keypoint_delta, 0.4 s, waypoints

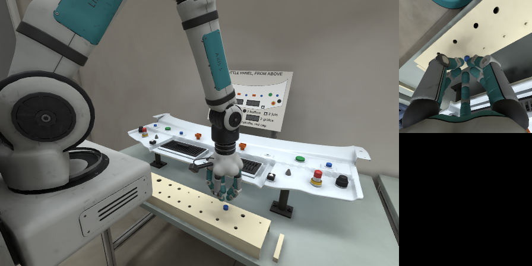R 83 375 506, 5 100 3, 52 -5 85, 19, tips 0 -18 146, 17 -5 146, 10 14 146, -10 14 146, -17 -5 146. Base. Camera 485, 0 33 95, 100 -1 0

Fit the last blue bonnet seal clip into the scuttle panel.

R504505503497502495506500507t500497500i504498501m502503501r498503501l496498501
